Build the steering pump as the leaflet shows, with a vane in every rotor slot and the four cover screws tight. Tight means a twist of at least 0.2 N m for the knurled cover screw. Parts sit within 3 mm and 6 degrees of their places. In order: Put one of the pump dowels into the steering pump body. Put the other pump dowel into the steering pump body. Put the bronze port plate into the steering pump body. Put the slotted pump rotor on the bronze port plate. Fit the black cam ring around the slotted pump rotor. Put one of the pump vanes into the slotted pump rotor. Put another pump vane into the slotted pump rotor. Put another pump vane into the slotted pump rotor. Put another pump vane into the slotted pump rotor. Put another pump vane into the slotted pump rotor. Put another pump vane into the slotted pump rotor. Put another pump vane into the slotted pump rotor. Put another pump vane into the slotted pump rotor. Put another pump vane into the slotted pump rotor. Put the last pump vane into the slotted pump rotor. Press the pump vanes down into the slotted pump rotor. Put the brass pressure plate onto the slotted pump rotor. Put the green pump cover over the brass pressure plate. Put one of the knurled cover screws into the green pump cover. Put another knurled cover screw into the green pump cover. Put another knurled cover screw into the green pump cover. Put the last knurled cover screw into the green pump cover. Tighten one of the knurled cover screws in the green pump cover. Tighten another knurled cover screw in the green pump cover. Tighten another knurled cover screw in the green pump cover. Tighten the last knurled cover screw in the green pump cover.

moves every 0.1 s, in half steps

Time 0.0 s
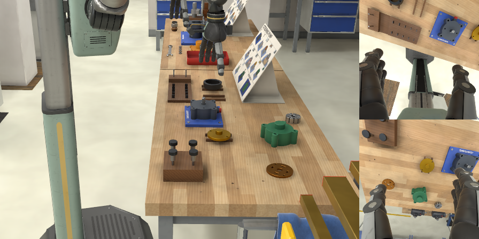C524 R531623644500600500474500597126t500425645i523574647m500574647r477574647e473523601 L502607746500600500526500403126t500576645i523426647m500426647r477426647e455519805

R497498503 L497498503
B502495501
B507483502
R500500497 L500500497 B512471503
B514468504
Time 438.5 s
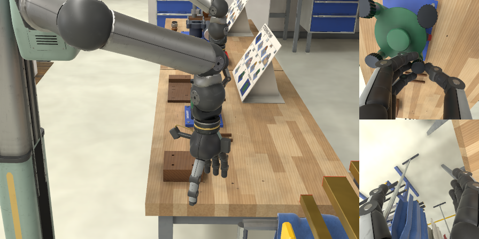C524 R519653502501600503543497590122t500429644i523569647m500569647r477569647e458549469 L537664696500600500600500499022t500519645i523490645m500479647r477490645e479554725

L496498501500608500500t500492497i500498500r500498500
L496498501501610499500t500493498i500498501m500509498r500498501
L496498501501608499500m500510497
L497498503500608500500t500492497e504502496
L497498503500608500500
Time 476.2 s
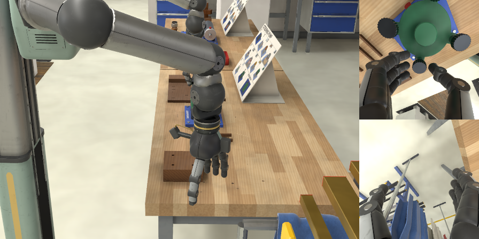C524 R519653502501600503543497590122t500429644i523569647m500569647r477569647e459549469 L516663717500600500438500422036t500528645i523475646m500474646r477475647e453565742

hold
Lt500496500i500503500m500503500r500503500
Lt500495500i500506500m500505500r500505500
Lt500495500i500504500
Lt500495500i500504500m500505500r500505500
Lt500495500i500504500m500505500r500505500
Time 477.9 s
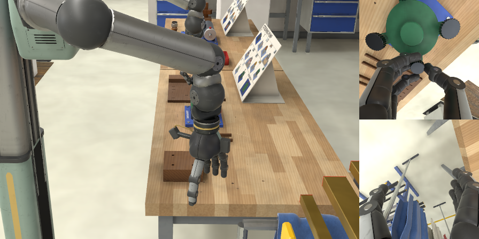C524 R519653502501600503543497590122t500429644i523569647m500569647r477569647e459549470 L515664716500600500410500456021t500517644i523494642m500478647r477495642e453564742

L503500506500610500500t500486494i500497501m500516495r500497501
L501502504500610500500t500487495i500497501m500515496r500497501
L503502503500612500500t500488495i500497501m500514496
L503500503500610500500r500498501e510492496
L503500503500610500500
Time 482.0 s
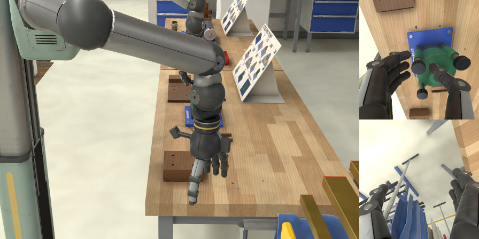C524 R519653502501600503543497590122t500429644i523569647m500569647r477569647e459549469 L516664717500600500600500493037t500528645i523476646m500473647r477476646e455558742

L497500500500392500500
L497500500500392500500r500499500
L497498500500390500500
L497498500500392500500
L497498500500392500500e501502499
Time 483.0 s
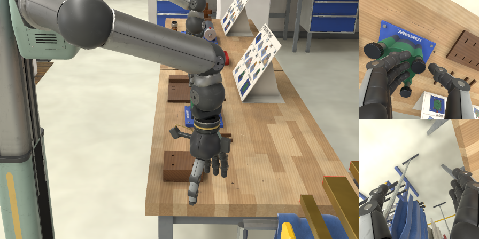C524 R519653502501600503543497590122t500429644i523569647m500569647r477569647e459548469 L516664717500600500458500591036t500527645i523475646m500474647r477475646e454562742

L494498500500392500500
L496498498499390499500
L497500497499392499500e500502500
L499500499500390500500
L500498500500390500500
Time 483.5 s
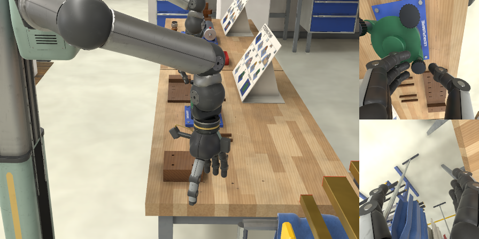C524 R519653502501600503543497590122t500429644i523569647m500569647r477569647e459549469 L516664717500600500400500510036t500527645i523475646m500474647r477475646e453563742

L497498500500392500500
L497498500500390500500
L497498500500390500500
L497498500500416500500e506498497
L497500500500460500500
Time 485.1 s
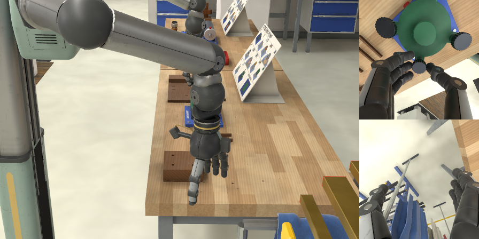C524 R519653502501600503543497590122t500429644i523569647m500569647r477569647e459549469 L516664717500600500433500426025t500522645i523483646m500480647r477483646e453564742

L497498500500598500500t500471486i500512495m500517494r500512495
L500498500500606500500t500473486i500512495m500518493r500511495
L501496501499606499500t500476488i500508498m500520493r500508498
L504496502499606499500t500479490i500503500r500502500
L506496500500608500500t500482492i500499501m500521493r500499501e510490496
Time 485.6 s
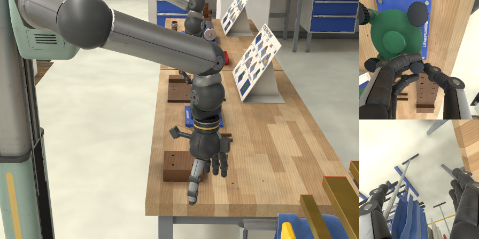C524 R519653502501600503543497590122t500429644i523569647m500569647r477569647e459549470 L515664717500600500401500514021t500516643i523495642m500477647r477495642e452564743

L504496499500608500500t500485493i500497501m500517495r500497501
L503494497500608500500t500487495i500496502m500515496r500496502
L503496497500608500500t500489496i500496502r500496502
L502496496500608500500t500490496i500497501m500517495
L499496496500606500500i500497501m500516496r500498501e510490496
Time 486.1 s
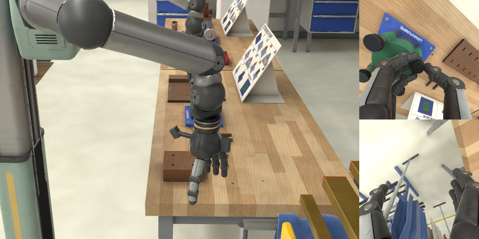C524 R519653502501600503543497590122t500429644i523569647m500569647r477569647e459549470 L516664718500600500460500592022t500517644i523491644m500478647r477490644e453562742

L499498496500606500500t500491497m500515496r500498501
L499496496500608500500m500514496
L497496497500582500500t500491497i500499500m500513496r500498500
L496498498500538500500i500498500
Lt500492497m500512496
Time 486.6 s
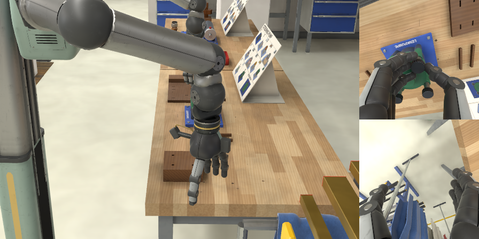C524 R519653502501600503543497590122t500429644i523569647m500569647r477569647e459549469 L516664717500600499536500593022t500518645i523488644m500479647r477488645e454561742

hold
L496496498500500500500t500490496m500513496
Lt500489496i500501500r500501500
Lt500488496i500502500m500514496
Lt500487495m500515495r500502500
Li500502500
Lt500489496i500501500
Lt500490496i500499500m500512496r500499500
Lt500491497m500512497
Lt500492498m500511497r500498501
Lm500513496
Lt500492497
Lt500493497i500499501m500510497r500499500
Lt500494498i500498501r500499500
hold
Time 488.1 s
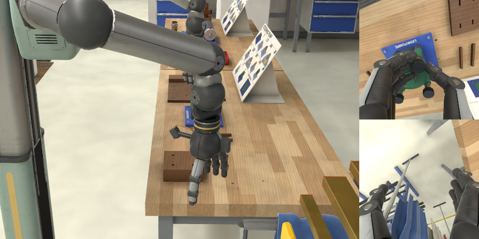C524 R519653502501600503543497590122t500429644i523569647m500569647r477569647e459549469 L516664717500600499536501593023t500519645i523487645m500479648r477487645e454561742

Lm500511497
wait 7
Lt500494498r500499500
hold
hold
Lt500493498
Lr500501500
hold
hold
hold
Lt500485494i500504499m500515495r500504499
Lt500474487i500510496m500521492r500510496
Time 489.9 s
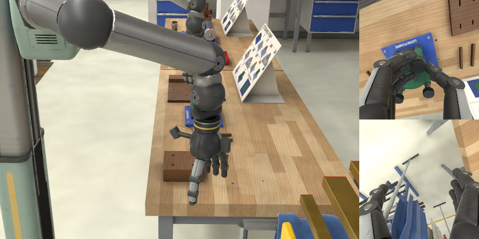C524 R519653502501600503543497590122t500429644i523569647m500569647r477569647e459549469 L516664717500600499536500593022t500518645i523488645m500479648r477488645e454561742

Lt500468482i500513494m500525489r500513494
hold
Lt500470484i500506498m500528489r500506498
L490496495t500472485m500530488r500502500
L490496495501524499500
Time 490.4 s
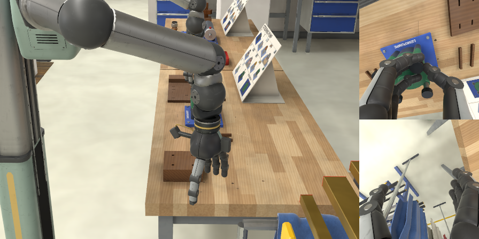C524 R519653502501600502543497590122t500429644i523569647m500569647r477569647e459549469 L517664718500600499538501592020t500515644i523500640m500477648r477500640e454561742

L492498494501568499500
L492498494501600501500e512490495
L492498494501610501500e513486494
L492498494503610500500
L490498495501610499500
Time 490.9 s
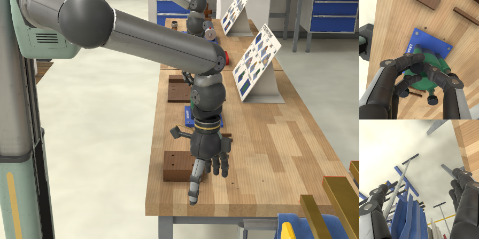C524 R519653502501600503543497590122t500429644i523569647m500569647r477569647e459548469 L517664717500600500594500535021t500515644i523501640m500477648r477500640e455558742

L490498495500612500500
L489498499501610501500
L489500502503586500500m500531487
L490500504501544499500t500472485i500502500m500532487r500501500
hold
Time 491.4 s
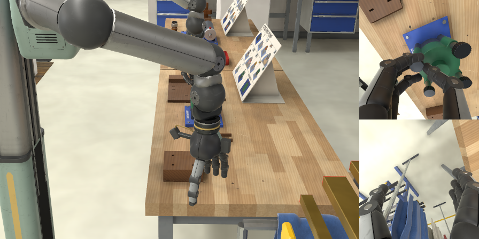C524 R519653501501600503543497590122t500429644i523569647m500569647r477569647e459548469 L517664715500600500591500458020t500515644i523500641m500477648r477500640e456558741

L491500505
Li500503498
L497498503500500500500
hold
hold
hold
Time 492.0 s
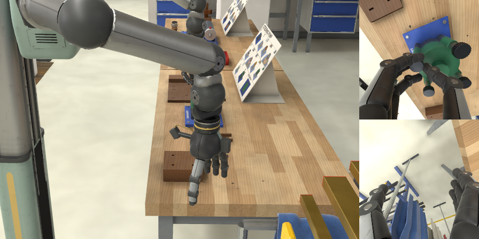C524 R519653502501600503543497590122t500429644i523569647m500569647r477569647e459548469 L517664715500600499591500459020t500514644i523500641m500477648r477501640e456558741

L497498500500500500500
hold
Lm500533486
hold
L497498500500500500500
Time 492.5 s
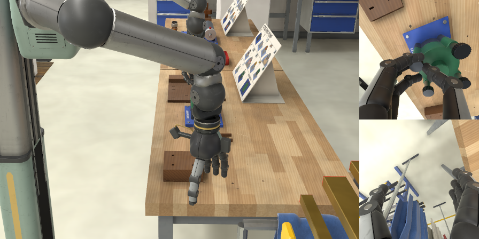C524 R519653502501600503543497590122t500429644i523569647m500569647r477569647e459548470 L517664715499600499592500460020t500514644i523500641m500477648r477501640e456558741

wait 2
Lt500474486m500534485
Lt500479490m500525491
Lt500492497i500501500m500511497
Lt500501500i500499500m500500501
Lm500499500r500499500
Li500499500
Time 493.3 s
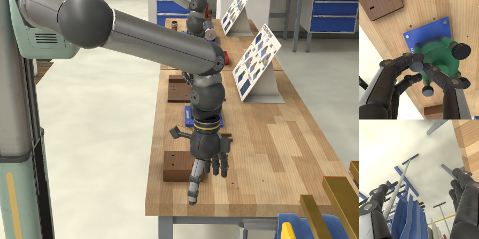C524 R519653502501600503543497590122t500429644i523569647m500569647r477569647e459548470 L517664715499600499592500461023t500515644i523499641m500475649r477501640e456558741

Lt500500499i500498500m500500499r500498500
Lt500502499i500497500m500498499r500496500
Lt500507500i500487503m500496499r500489503
Lt500512501i500478505m500493499r500481505
Lt500513501i500469505m500493499r500478505
Lt500513500i500465503m500492499r500479503
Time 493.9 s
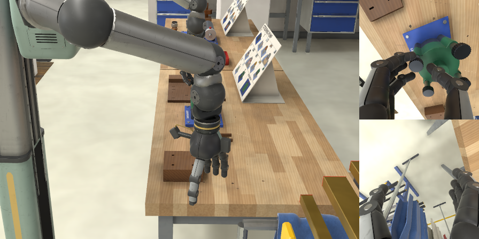C524 R519653502501600503543497590122t500429644i523569647m500569647r477569647e459548470 L517664715499600499592500460040t500525645i523480645m500468647r477483645e456558741

Lt500512500i500479501m500492499r500482502
Li500494501m500495500
Lt500507501i500503501m500498500
L499500499m500501500r500497500
L494482503503508500500m500502500
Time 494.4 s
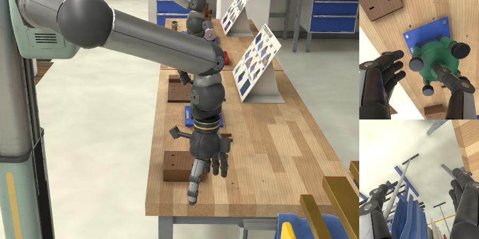C524 R519653502501600503543497590122t500429644i523569647m500569647r477569647e459548470 L517663715500600499592500460057t500536645i523464647m500461647r477466646e456558741

L488462508m500503500
L488456514501504499500
L489460521
L488464546
L482466573
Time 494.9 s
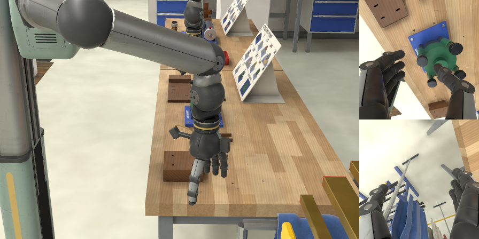C524 R519653502501600503543497590122t500429644i523569647m500569647r477569647e459548469 L514653721501600500590500456056t500537645i523465647m500464647r477465646e450555744

L478466587
L477466588
L478466587
L480468580
L485472564
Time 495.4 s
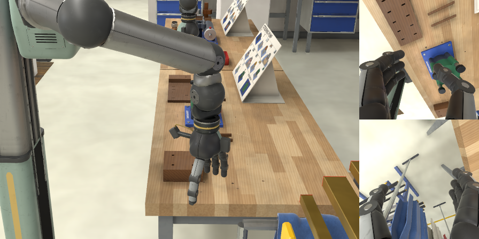C524 R519653502501600503543497590122t500429644i523569647m500569647r477569647e459548470 L509645745500600500590500456056t500537645i523465647m500464647r477465646e439554748

L491478543
L495488521
hold
hold
hold
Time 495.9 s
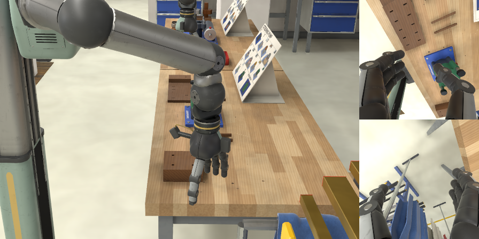C524 R519653502501600503543497590122t500429644i523569647m500569647r477569647e459548470 L508642751500600500590500456056t500537645i523465647m500464647r477465646e437554748

hold
hold
hold
hold
hold
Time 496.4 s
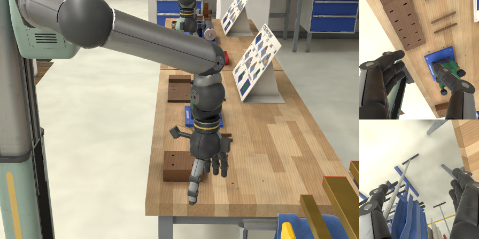C524 R519653502501600503543497590122t500429644i523569647m500569647r477569647e459548470 L508642751500600500590500456056t500537645i523465647m500464647r477465646e437554748

hold
hold
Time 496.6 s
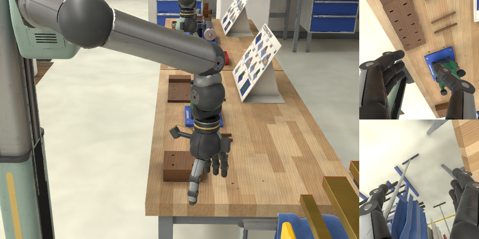C524 R519653502501600503543497590122t500429644i523569647m500569647r477569647e459548470 L508642751500600500590500456056t500537645i523465647m500464647r477465646e437554748

hold
L497498500
done
